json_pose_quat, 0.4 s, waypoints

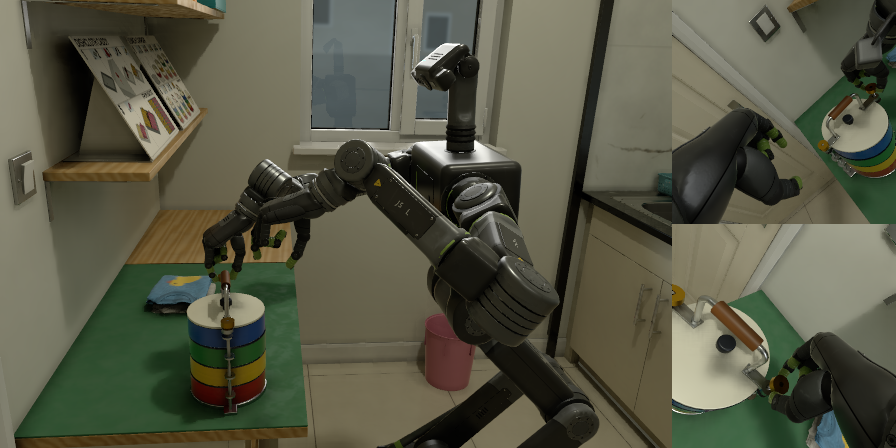R 532 95 215, 1 -4 -100, 96 27 0, 11, tips 15 29 124, 15 64 126, 7 45 63, -11 43 56, -22 42 51. L 427 313 340, 20 -4 -98, -96 20 -21, 26, tips 15 -18 124, 15 -75 125, 6 -44 74, -10 -40 66, -21 -39 60. Base. Camera 432 1233 700, -11 -94 -31, -99 11 3
{"right": {"position": [0.532, 0.095, 0.215], "rotation": [0.016, 0.605, 0.796, -0.015], "gripper": 0.011, "thumb": [0.015, 0.029, 0.124], "index": [0.015, 0.064, 0.126], "middle": [0.007, 0.045, 0.063], "ring": [-0.011, 0.043, 0.056], "little": [-0.022, 0.042, 0.051]}, "left": {"position": [0.427, 0.313, 0.340], "rotation": [0.067, -0.629, 0.771, -0.081], "gripper": 0.026, "thumb": [0.015, -0.018, 0.124], "index": [0.015, -0.075, 0.125], "middle": [0.006, -0.044, 0.074], "ring": [-0.010, -0.040, 0.066], "little": [-0.021, -0.039, 0.060]}, "base": [0.000, 0.000, 0.000]}

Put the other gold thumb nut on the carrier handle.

{"right": {"position": [0.532, 0.094, 0.211], "gripper": 0.000, "thumb": [0.016, 0.039, 0.122], "index": [0.016, 0.053, 0.122], "middle": [0.007, 0.045, 0.062], "ring": [-0.010, 0.043, 0.057], "little": [-0.021, 0.042, 0.051]}, "left": {"thumb": [0.016, -0.018, 0.124], "index": [0.015, -0.076, 0.125], "middle": [0.006, -0.044, 0.073]}}
